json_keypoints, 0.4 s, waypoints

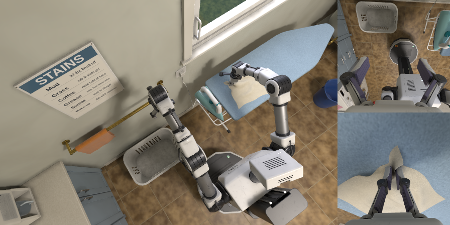R 608 -357 895, 0 0 -100, 77 -64 0, 8. L 581 213 1286, 0 0 -100, 0 -100 0, 96. Camera 257 305 2252, 30 -11 -95, -55 -83 -8
{"right": {"points": [607.7, -357.2, 1015.4, 597.0, -348.2, 895.4, 618.6, -366.3, 895.5]}, "left": {"points": [582.0, 213.2, 1405.6, 581.4, 155.4, 1285.5, 581.5, 271.4, 1285.6]}}

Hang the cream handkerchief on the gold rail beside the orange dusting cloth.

{"right": {"points": [606.5, -360.0, 1049.2, 597.0, -352.3, 929.2, 615.6, -368.0, 929.2]}, "left": {"points": [582.7, 213.0, 1405.2, 582.2, 155.1, 1285.1, 582.3, 271.1, 1285.3]}}
